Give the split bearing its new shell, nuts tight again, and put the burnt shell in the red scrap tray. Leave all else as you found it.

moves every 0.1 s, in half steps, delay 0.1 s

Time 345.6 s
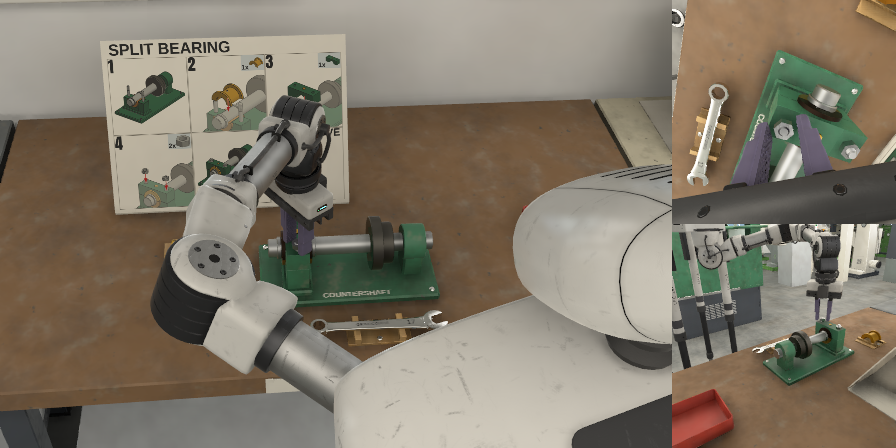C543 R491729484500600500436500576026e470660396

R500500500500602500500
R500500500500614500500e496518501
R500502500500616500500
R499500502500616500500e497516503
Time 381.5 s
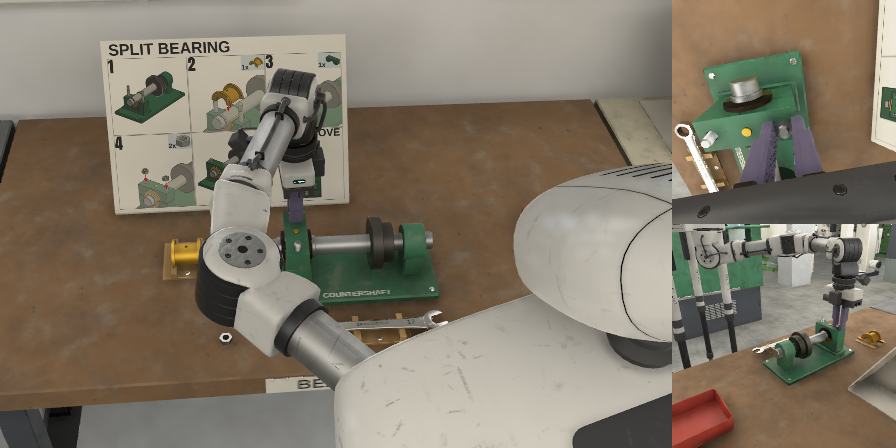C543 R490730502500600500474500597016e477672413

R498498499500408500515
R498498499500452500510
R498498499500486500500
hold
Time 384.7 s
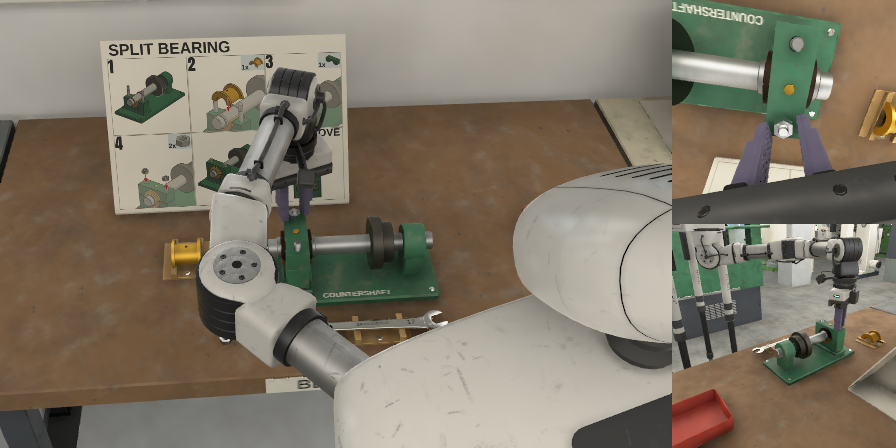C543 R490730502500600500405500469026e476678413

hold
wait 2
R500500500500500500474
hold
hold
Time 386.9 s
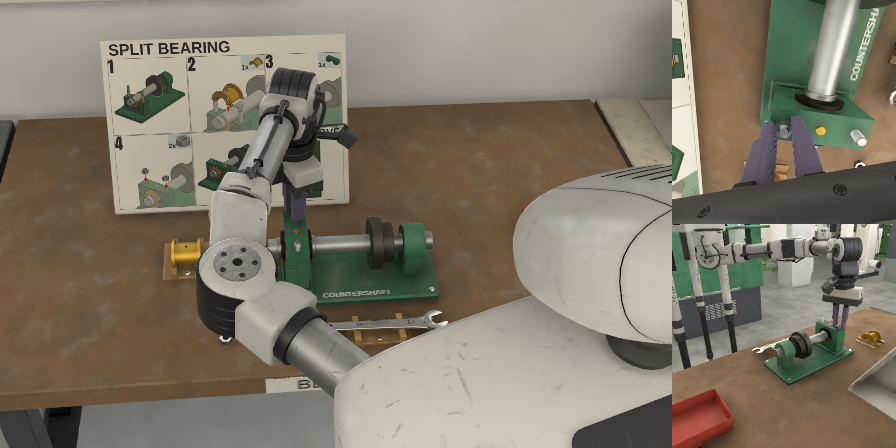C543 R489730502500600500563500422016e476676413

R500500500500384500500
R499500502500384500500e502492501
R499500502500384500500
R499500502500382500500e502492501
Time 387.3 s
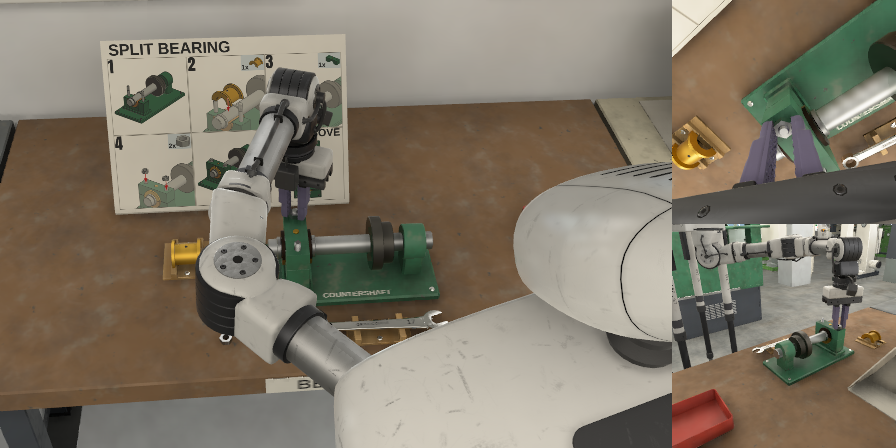C543 R489730502500600500598500481016e476675413

R500500500500382500500
R499500502500384500500e502490501
R499500502500384500500
R499500502500384500500e502490501
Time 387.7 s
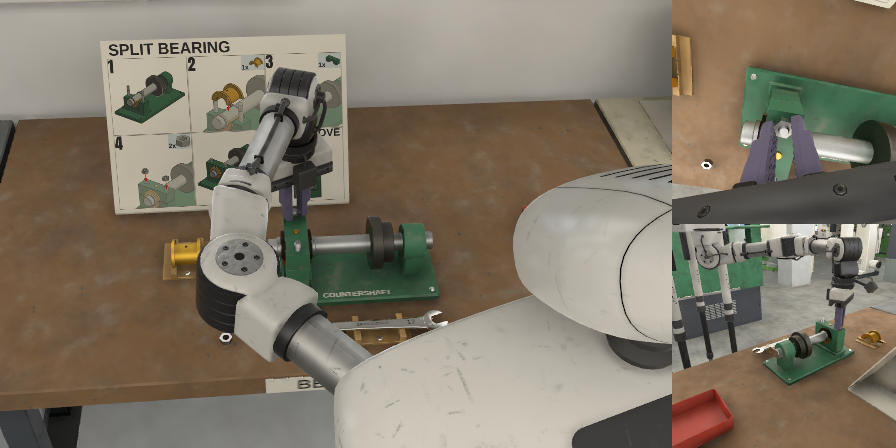C543 R490730502500600500581500558016e477674413

R499500502500384500500
R497500501500384500500e502490501
R497500501500384500500
R497500501500384500500e503488499
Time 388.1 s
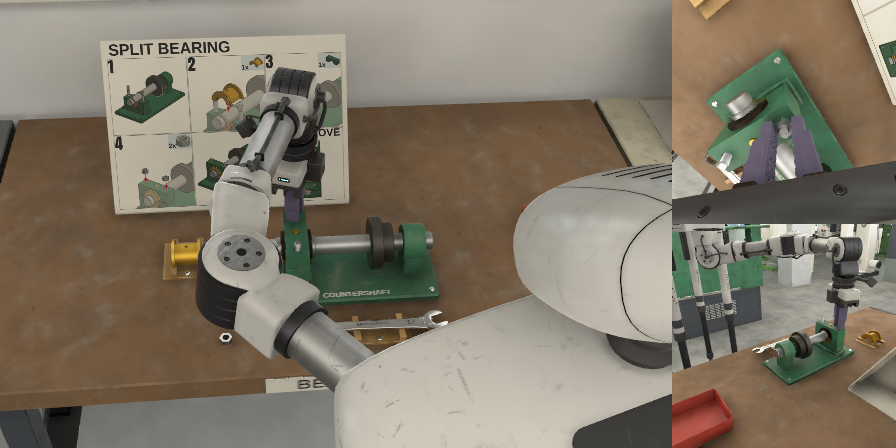C543 R490730502501600500515500599016e477673413

R498500499500384500500
R500500500499390502515
R500500500499428502510
R498500499500470500500
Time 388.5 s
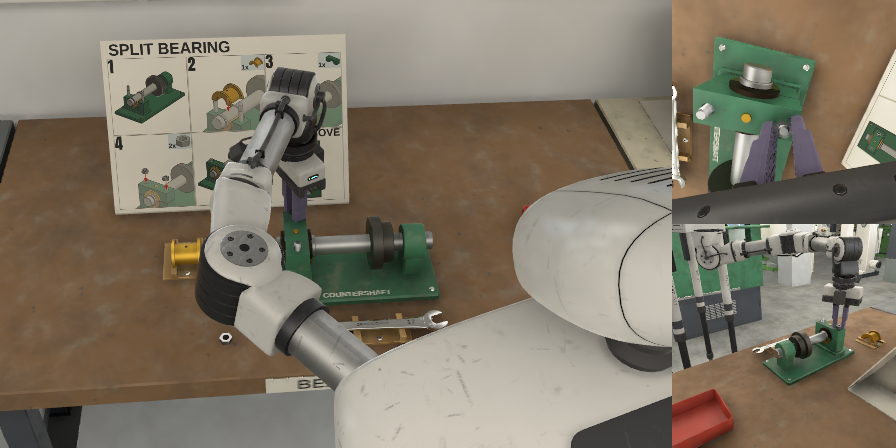C543 R490730502500600500434500575016e477671413

hold
R500500500500508500500
R502500501500546500500e502496501
R502500501500586500500
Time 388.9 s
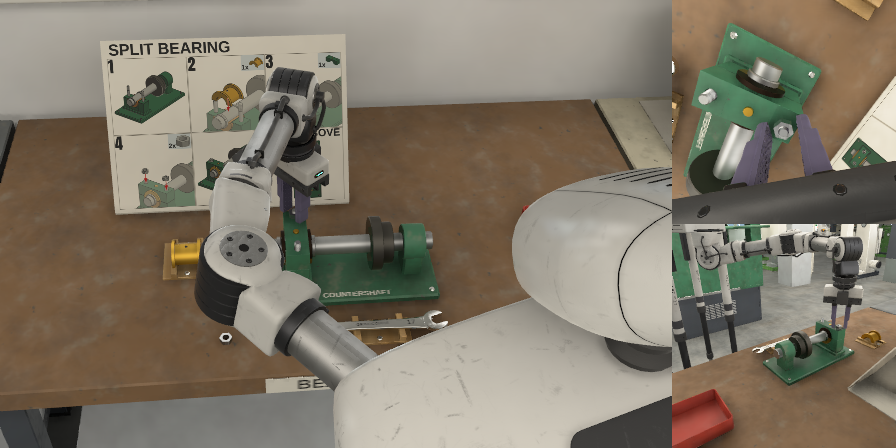C543 R489730502500600500431500572026e477671412

R500500500500610500500e497504501
R500500500500616500500
R500500500500616500500
R500502500500616500500e500508500
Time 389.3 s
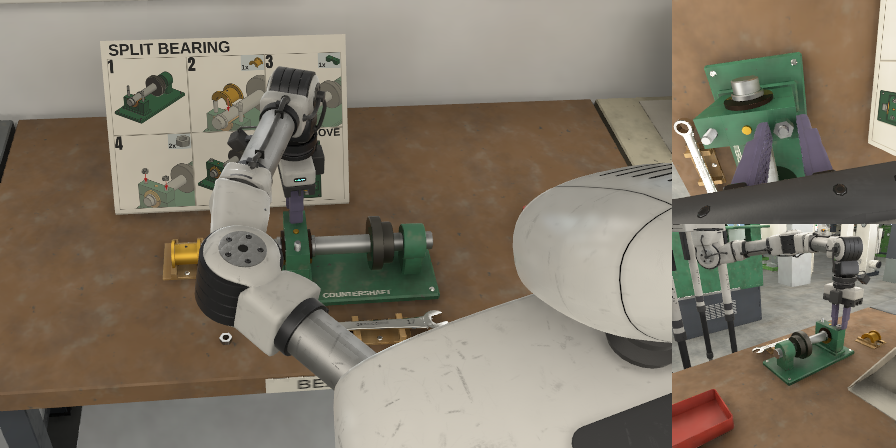C543 R490730502500600500501500600026e477673413

R500500500500616500500
R500500500500616500500e500502500
R500500500500616500500
R498500499500616500500
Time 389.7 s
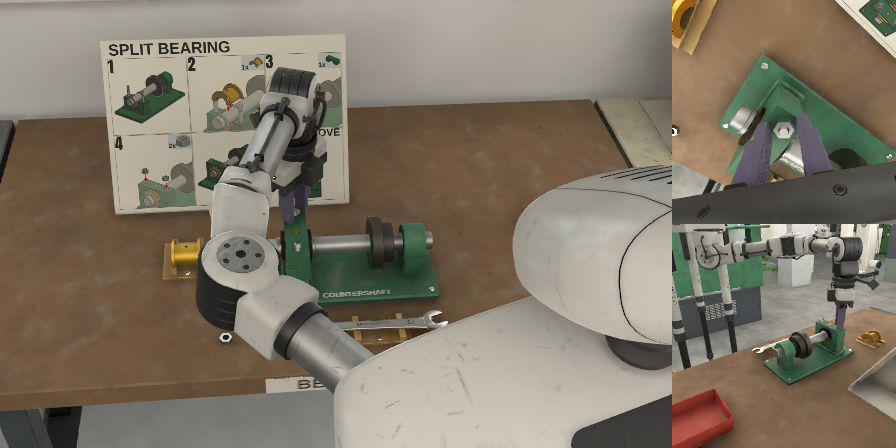C543 R489730502500600500573500569026e477674413

R500502500500616500500e500506500
R500500500500616500500
R500498500500616500500
R500500500500616500500e500504500
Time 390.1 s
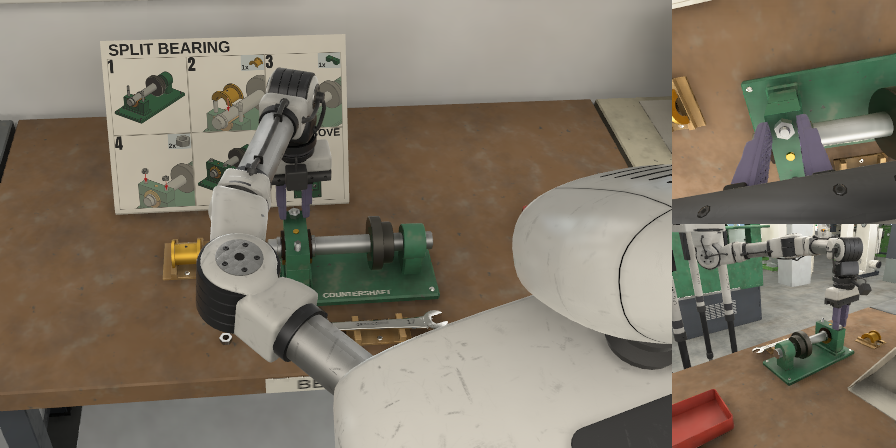C543 R489730502500600500600500505026e477675413

R500500500500618500500
R500500500500618500500e500500500
R500500500500616500500
R500502500502616501500
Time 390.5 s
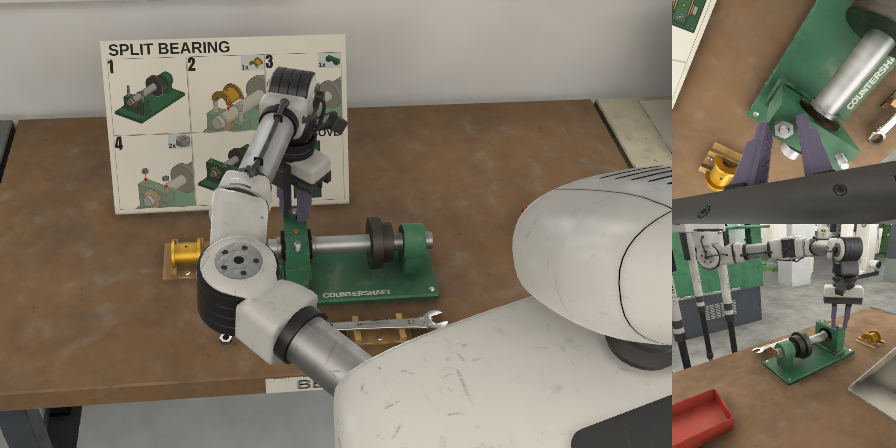C543 R489730502500600499572499431026e477676413

R500502500500616500500e498504499
R500500500500616500500
R499498502500616500500e502498501
R500500500500616500500
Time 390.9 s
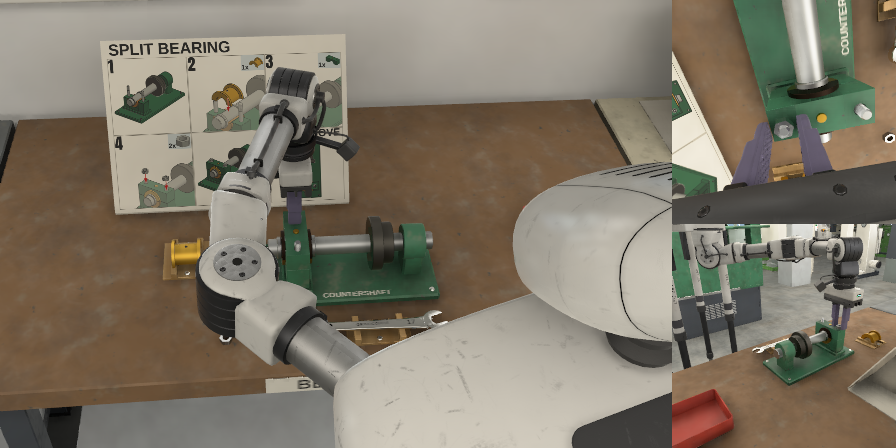C543 R490730502500600500491500400026e476677413

R499500502502616501500e499502502
R500500500500616500500
R500500500500616500500e500500500
R500500500500608500500
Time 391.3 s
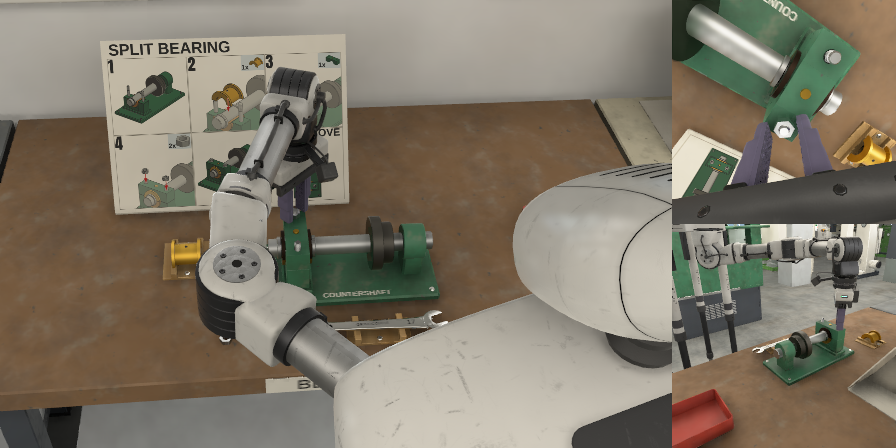C543 R489730502500600500428500430026e476678413

R500500500500572500500
R500500500
hold
R500500500500500500500
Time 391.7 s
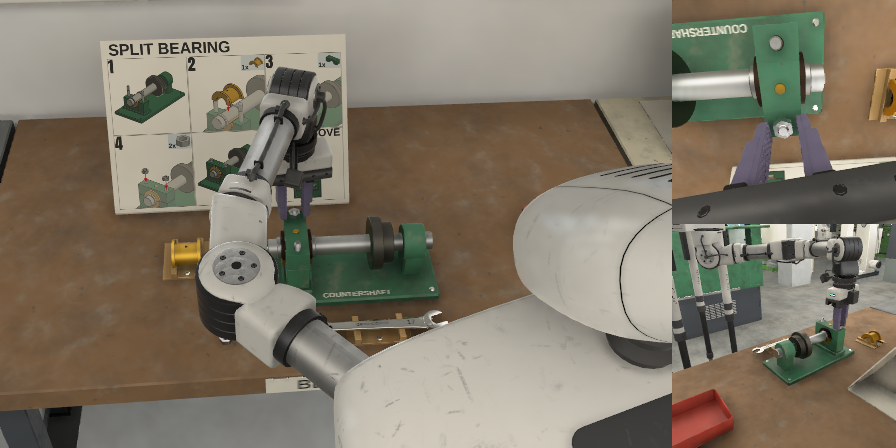C543 R489730502500600500403500475026e476678413

hold
hold
R500500500500500500474
hold
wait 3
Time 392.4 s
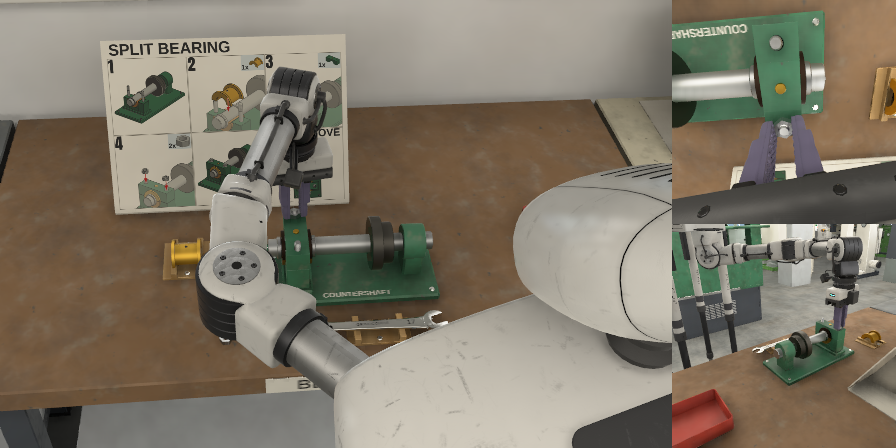C543 R490730502500600500403500475016e476678413

hold
R500500500500476500500
R500502500500432500500e501494498
R500500500500398500500
R501500498500386500500
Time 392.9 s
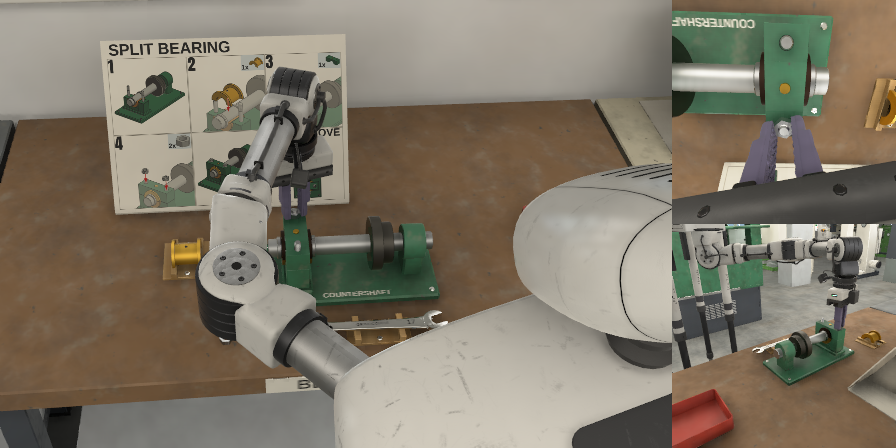C543 R490730502500600500414500448016e477678413

R501500498500384500500e498496499
R501500498500384500500
R500500500500384500500e500492500
R500500500500384500500
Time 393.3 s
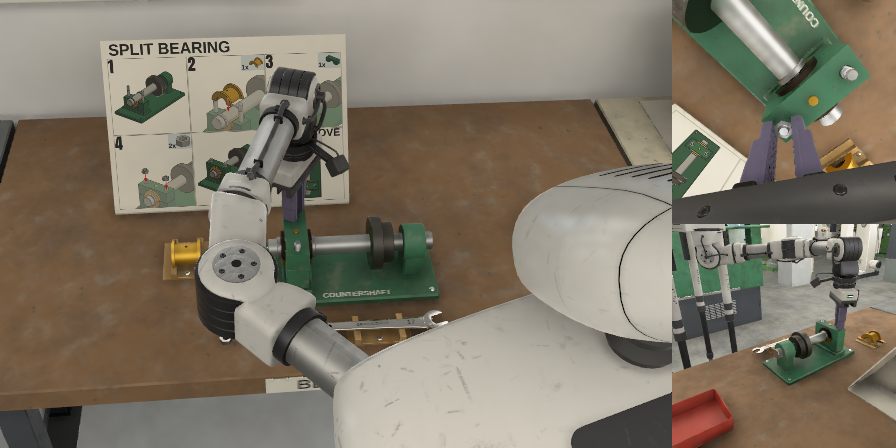C543 R489730502500600500477500403016e476677413

R502500501500384500500e502492501
R502500501500384500500
R502500501500384500500e502494501
R502500501500384500500
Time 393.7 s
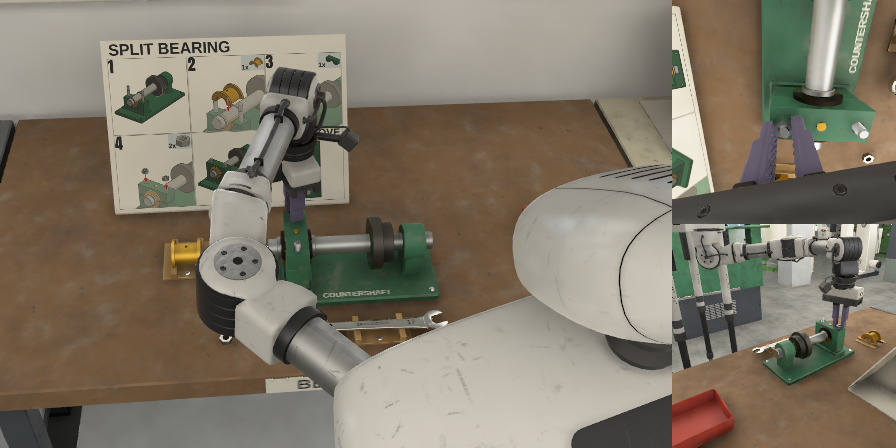C543 R489730502500600500546500411016e476676413

R500500500500384500500e500494500
R499500502500384500500
R499500502500384500500e500492500
R499500502500384500500
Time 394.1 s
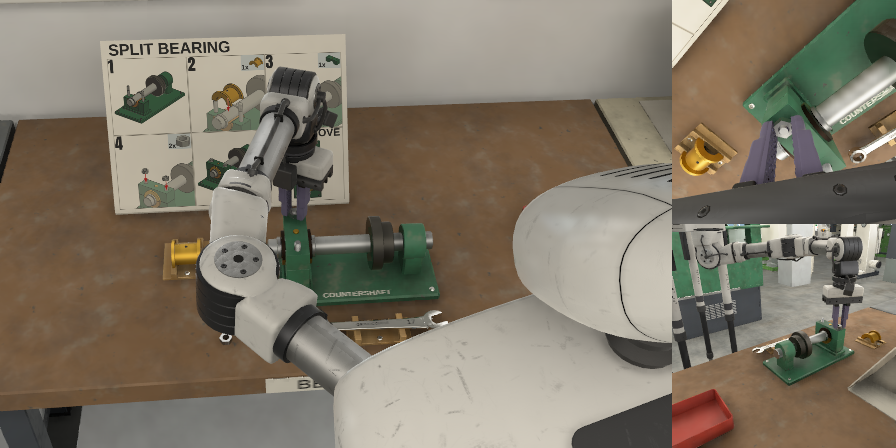C543 R489730502500600499598500481016e477675413

R499500502500384500500e501490498
R499500502502382501500
R499500502500382500500e501490498
R499500502500384500500
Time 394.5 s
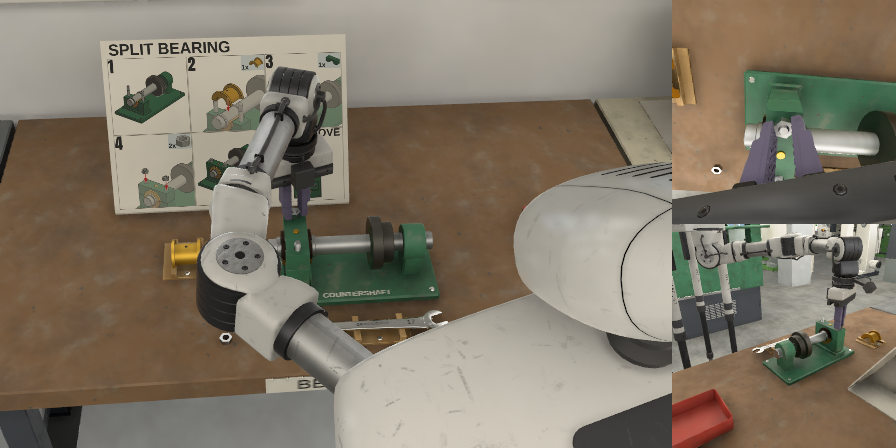C543 R490730502500600500587500549016e477674413

R499500502500384500500e502490501
R497500501500384500500
R497500501500384500500
R497500501500384500500e503490499
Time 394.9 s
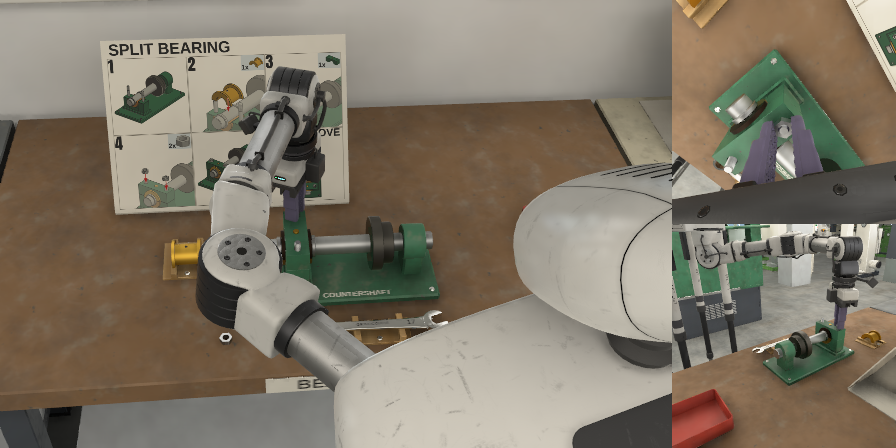C543 R490730502501600500525500597016e477673413

R497500501499384502500
R497502501499384502500
R497502501499408502515e500492500
R498502499500450500510
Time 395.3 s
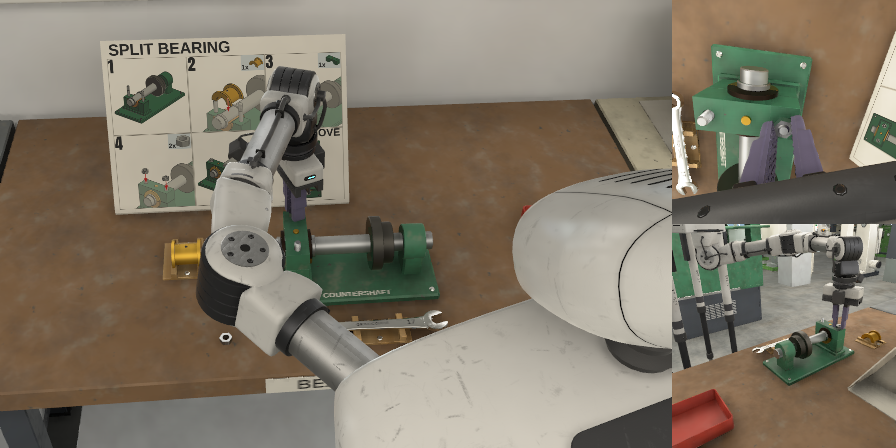C543 R490730502500600500440500580016e477671413

hold
hold
hold
hold
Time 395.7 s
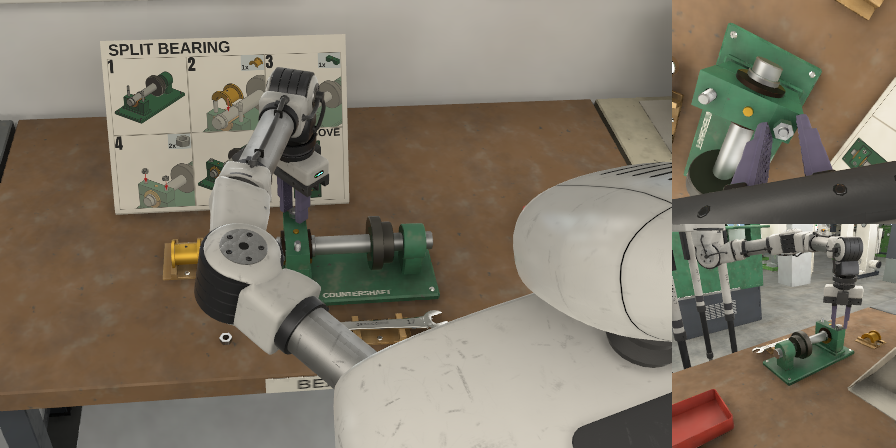C543 R489730502501600500430500571026e477671413

R500498500500524500500
R500500500500566500500
R500500500500600500500e500506500
R500500500500614500500
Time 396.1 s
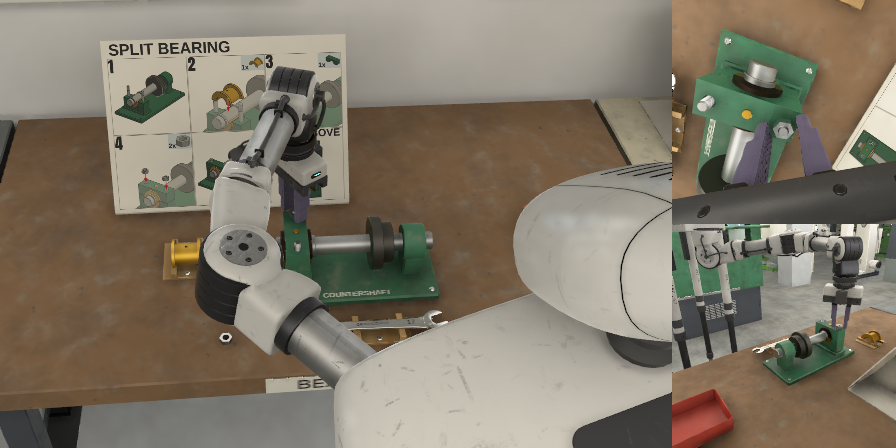C543 R490730502501600500453500588026e477672413

R500498500502616501500e499502502
R500500500500616500500
R500500500500616500500
R500500500500616500500e499506502
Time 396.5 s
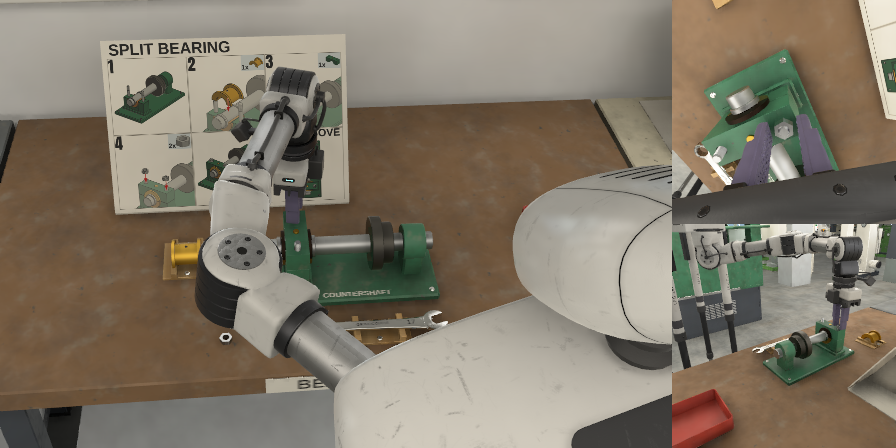C543 R489730502500600500521500598026e477673412

R500500500500618500500
R500500500500618500500e500502500
R502502501500616500500
R500500500500616500500
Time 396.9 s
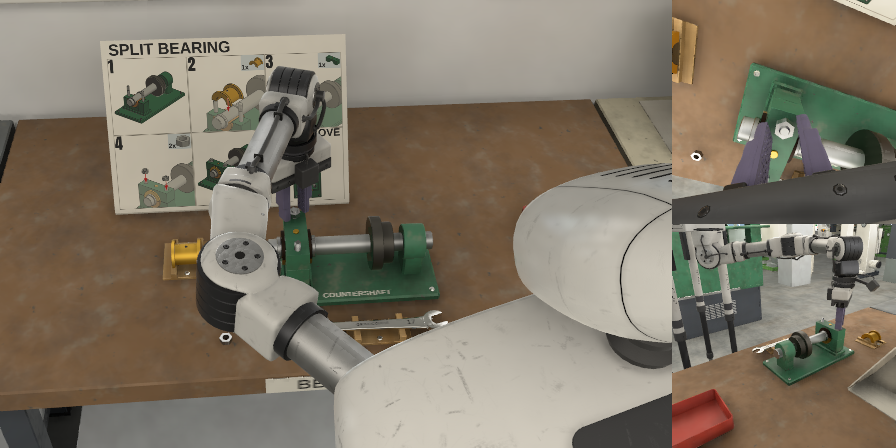C543 R489730502501600500590500543026e477674413

R500500500500616500500e500504500
R499500502500616500500
R500500500500616500500
R500500500500616500500e500504500
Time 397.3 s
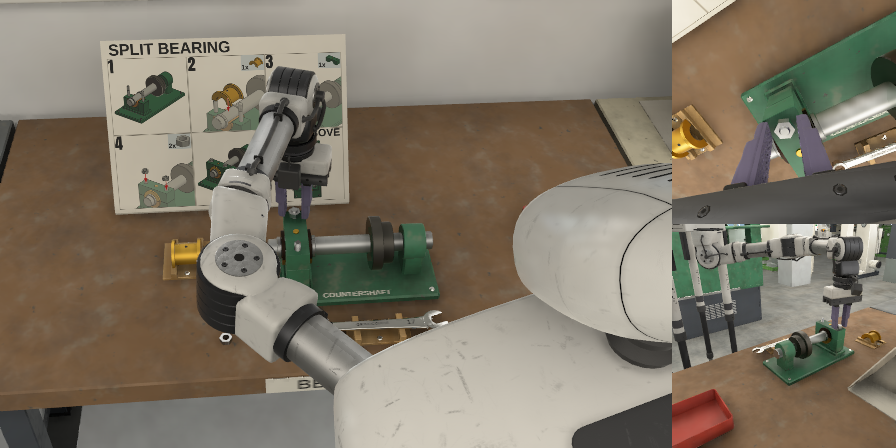C543 R489730502500600500594500465026e477676413

R500500500500616500500
R500500500502616501500e499500502
R500500500500616500500
R500500500500616500500e499500497
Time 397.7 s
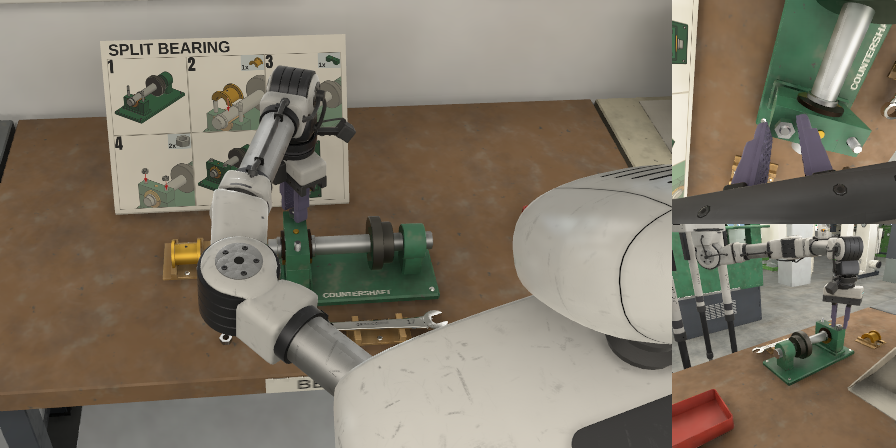C543 R490730502500600500549500413026e477677413

R500500500500616500500
R500500500502616501500
R501500498500616500500e499504497
R501500498500616500500
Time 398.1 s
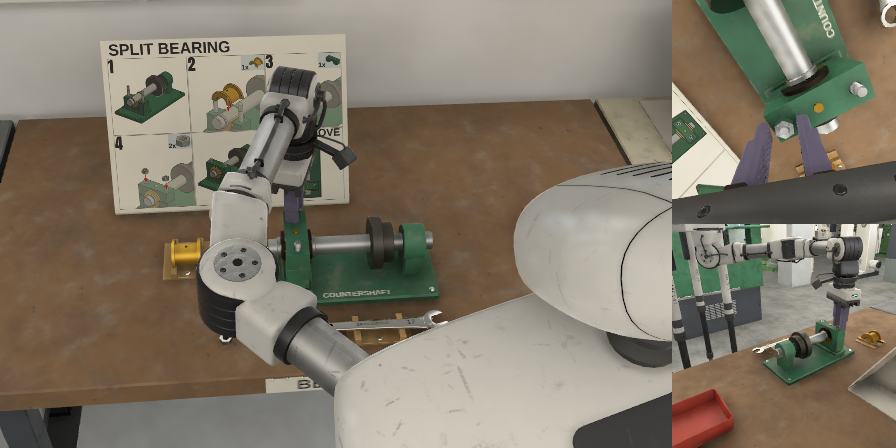C543 R490730502500600500461500408026e476678413

R500500500500616500500e500498500
R500500500500616500500
R500500500500592500500
R500500500500550500500
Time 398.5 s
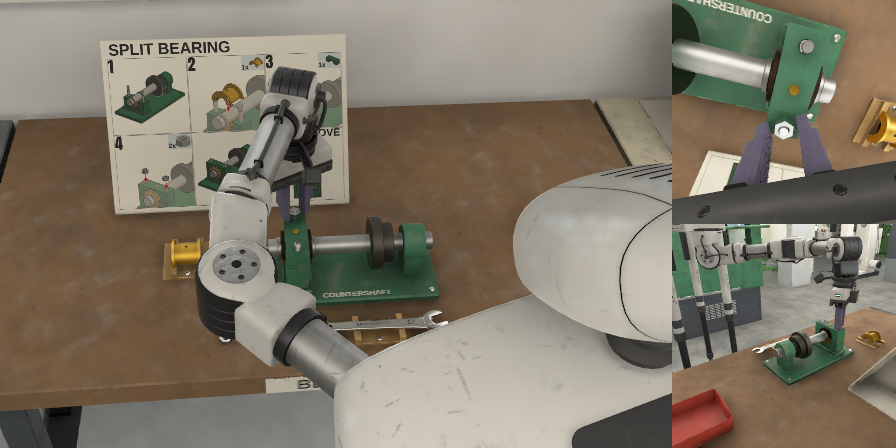C543 R490730502500600500407500463026e476678413

hold
hold
hold
R500500500500500500474
hold
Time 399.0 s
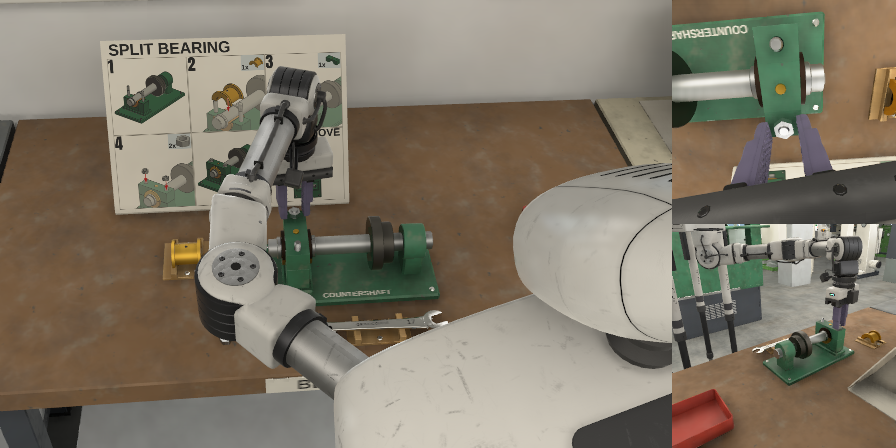C543 R490730502500600500403500475026e476678413

hold
hold
hold
hold
hold
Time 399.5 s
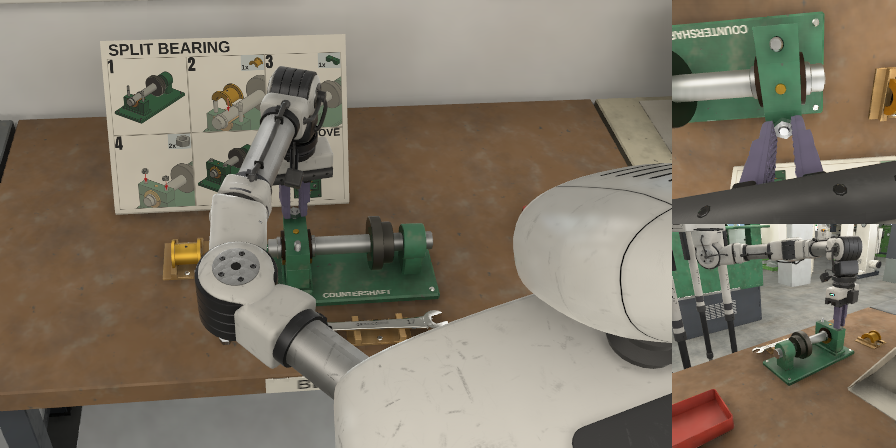C543 R490730502500600500403500475016e476678413

hold
R500500500500476500500e500494500
R500500500500432500500
R500500500500398500500e500494500
R500500500500386500500
